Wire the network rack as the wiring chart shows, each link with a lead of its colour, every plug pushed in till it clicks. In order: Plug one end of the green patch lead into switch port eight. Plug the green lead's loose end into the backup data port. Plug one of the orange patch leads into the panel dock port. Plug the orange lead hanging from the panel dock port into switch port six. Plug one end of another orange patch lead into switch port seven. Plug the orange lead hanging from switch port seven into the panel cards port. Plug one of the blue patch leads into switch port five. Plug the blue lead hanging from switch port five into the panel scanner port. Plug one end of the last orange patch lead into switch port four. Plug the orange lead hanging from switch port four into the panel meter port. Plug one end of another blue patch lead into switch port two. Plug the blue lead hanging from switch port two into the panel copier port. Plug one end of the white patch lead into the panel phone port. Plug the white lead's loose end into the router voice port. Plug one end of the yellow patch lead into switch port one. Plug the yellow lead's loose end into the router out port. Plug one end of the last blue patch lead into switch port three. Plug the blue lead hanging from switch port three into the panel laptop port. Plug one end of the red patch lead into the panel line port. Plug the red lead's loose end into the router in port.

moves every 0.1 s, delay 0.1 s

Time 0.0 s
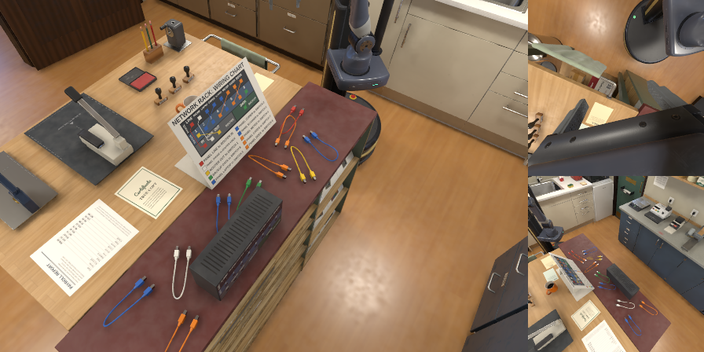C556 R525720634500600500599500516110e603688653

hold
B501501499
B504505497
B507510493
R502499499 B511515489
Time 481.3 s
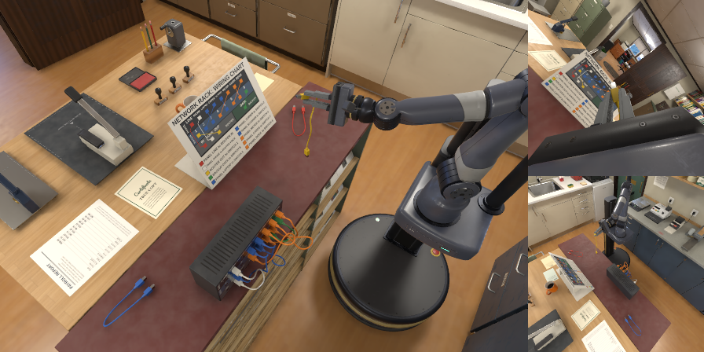C556 R532678444411514543506409542013e663641410

hold
hold
hold
hold
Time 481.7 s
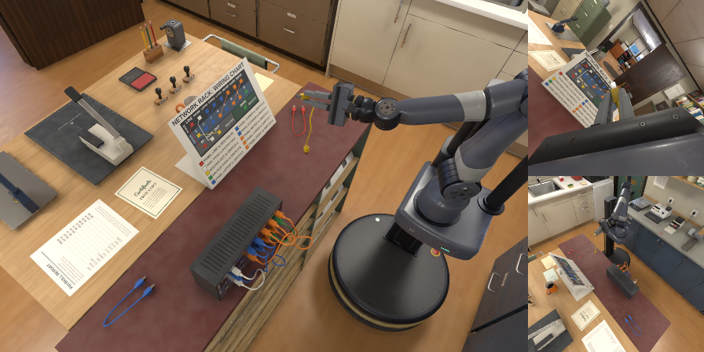C556 R532678444411514543506409542013e663641410

hold
hold
hold
hold
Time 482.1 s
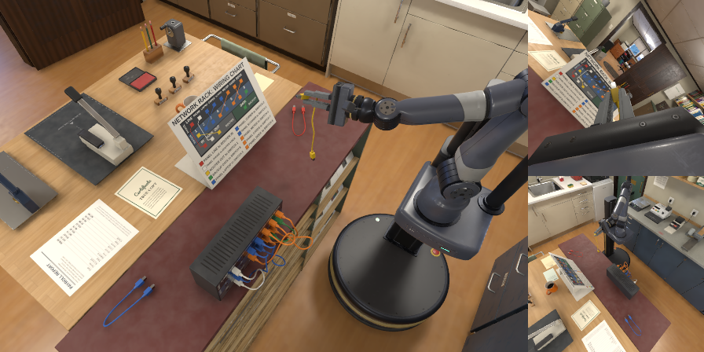C556 R532678444411514543506409542013e663641410

hold
hold
hold
hold
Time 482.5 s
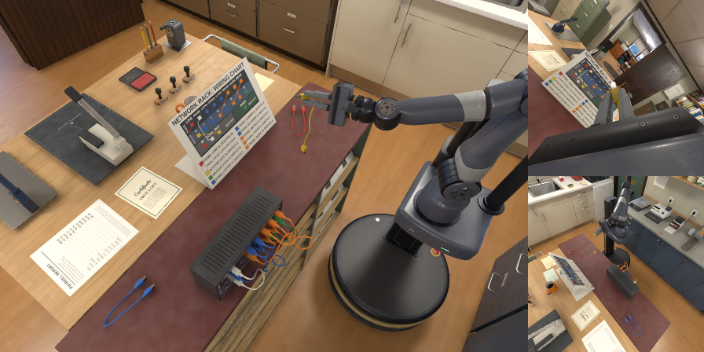C556 R532678444411514543506409542013e663641410

hold
hold
hold
hold
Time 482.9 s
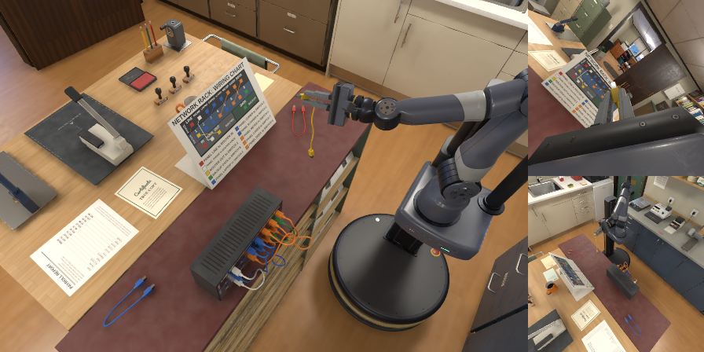C556 R532678444411514543506409542013e663641410

hold
hold
hold
hold
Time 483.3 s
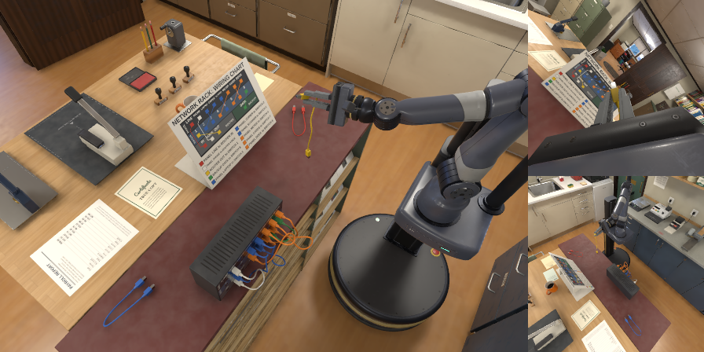C556 R532678444411514543506409542013e663641410

hold
hold
hold
hold
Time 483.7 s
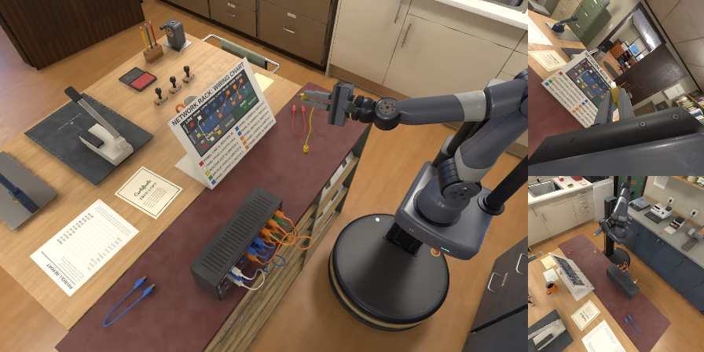C556 R532678444411514543506409542013e663641410

hold
hold
hold
hold
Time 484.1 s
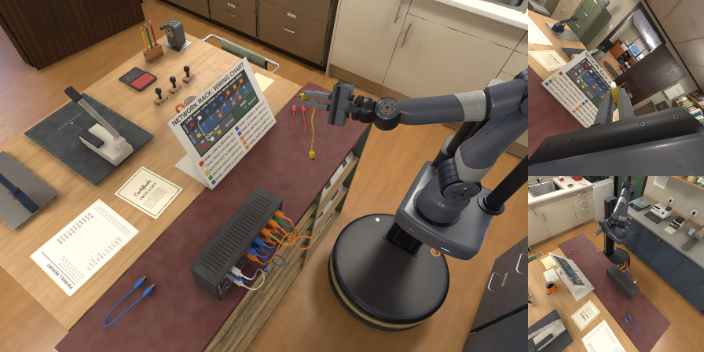C556 R532678444411514543506409542013e663641410

hold
hold
R500497498499501501500
R499494496498502503500
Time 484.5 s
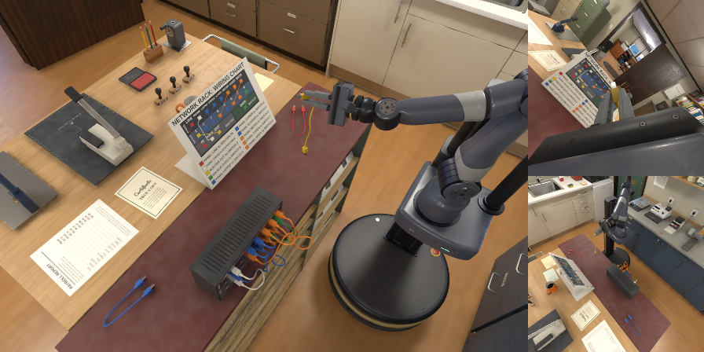C556 R532678444411514544507409542013e663641410

R499488493497504505500
R498483490495505507500
R498478488493506509500
R498476487491507510500
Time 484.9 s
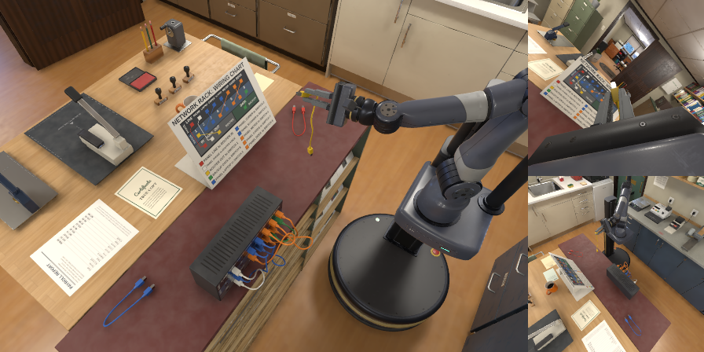C556 R532672441413509548517413547013e663641410

R499476487491507510500
R500477487491507509500
R501477487491507509500
R501479488491506508500
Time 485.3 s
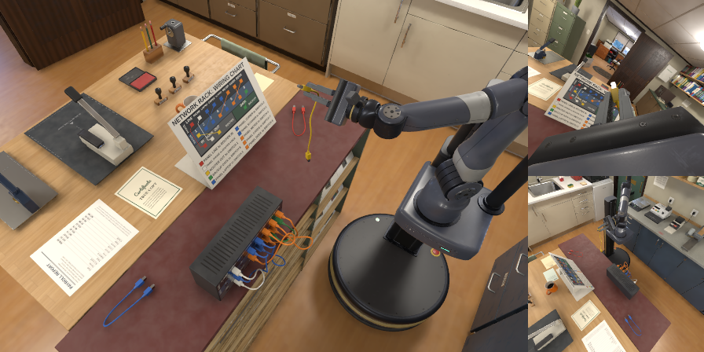C556 R531662435418505557534424556013e662641411

R500482489491505507500
R499485490492505506500
R498489493495504504500
R498493495497502503500
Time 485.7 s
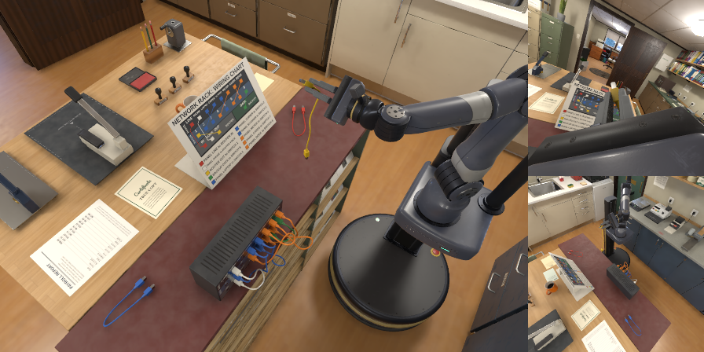C556 R531655430422504562546436561013e660641411

hold
hold
hold
hold
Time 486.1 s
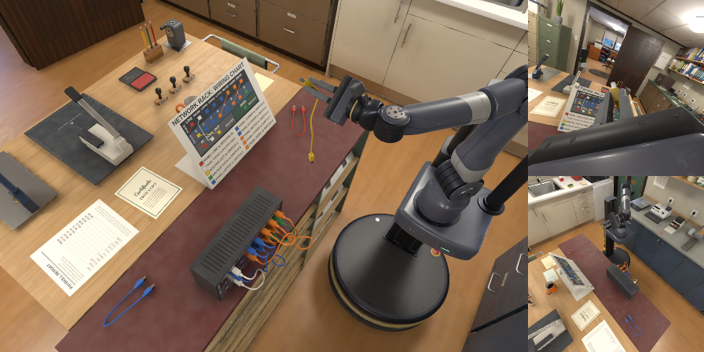C556 R531654430423504563547437562013e658641411

hold
hold
R501499500
hold
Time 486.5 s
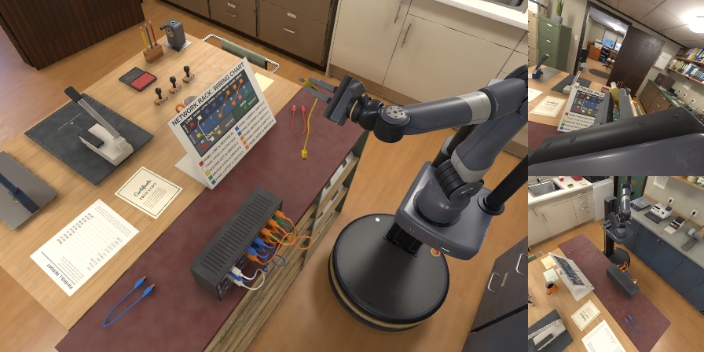C556 R531654430422504563547437562013e658641411

hold
hold
B502500500
B508500500
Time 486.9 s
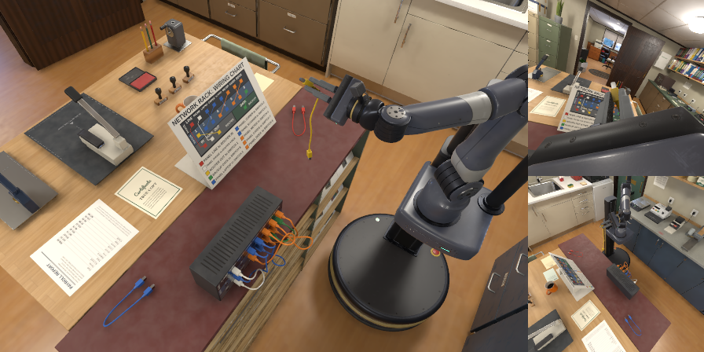C556 R531653430422504563547437562013e659641411

R499500500 B518501500
B529502501
B538502501
B546502501
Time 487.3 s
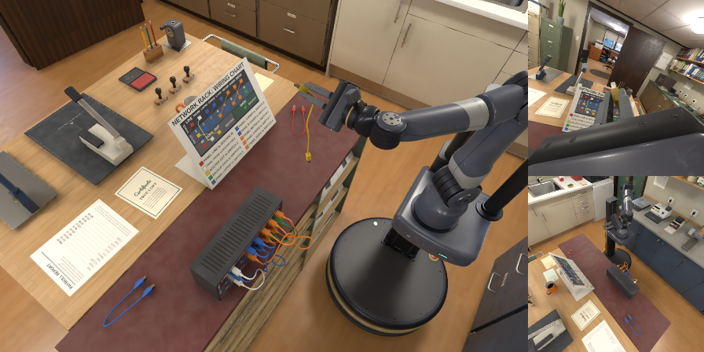C556 R526653422422504563547437562013e655641405

B553503500
B559503501
B564503501
B568504501
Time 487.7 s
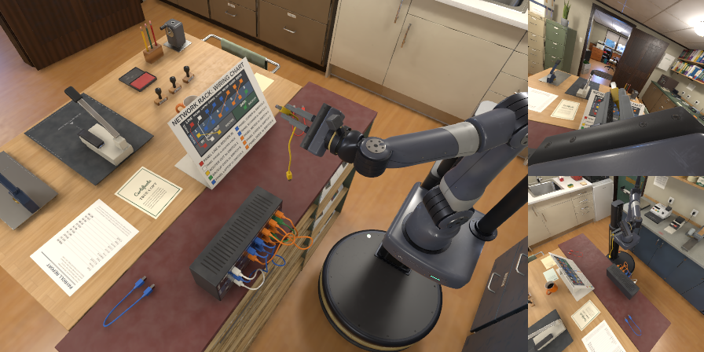C556 R514653402422504563547437562013e643641386

B568504501
B569504501
B566503501
B563503501
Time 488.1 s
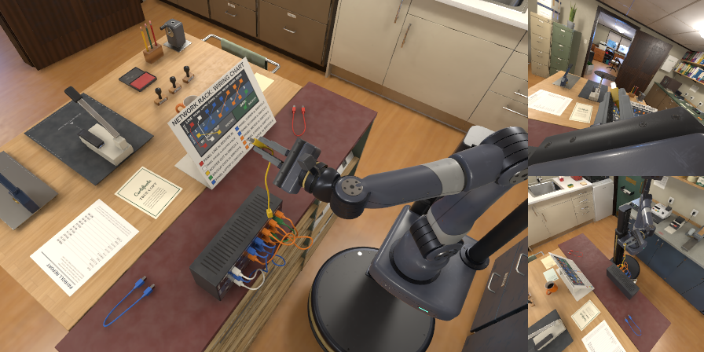C556 R498653376422504563547437562013e627641361

B557503501
B551503501
B543502501
B534502500
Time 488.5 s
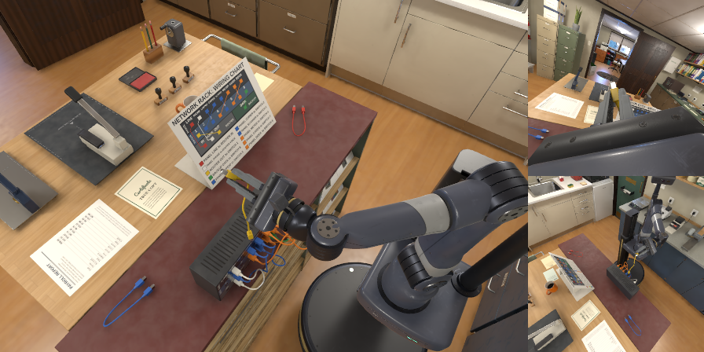C556 R485653355422504562547437562013e614641340

B525501500
B515501500
hold
hold
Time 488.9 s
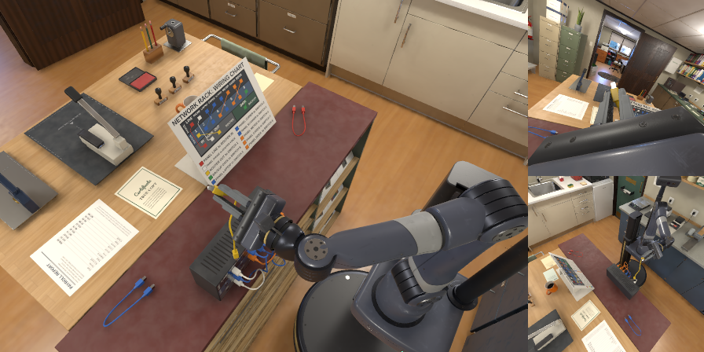C556 R480653347422504562547437562013e608641330

hold
hold
hold
R501500497
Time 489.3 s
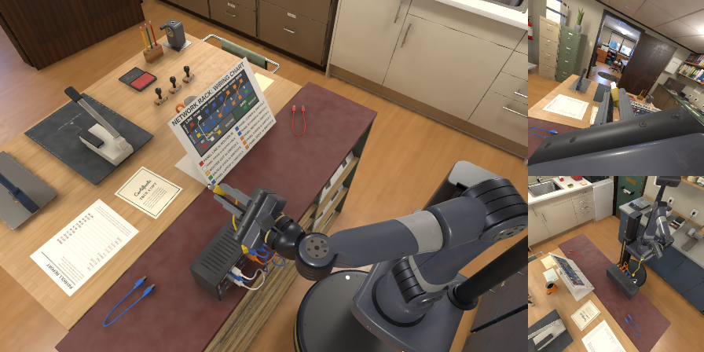C556 R480653348422504562547437562013e608641330

R502501494
R503502488499499500500
R504502482498498499500
R507503476498497499500
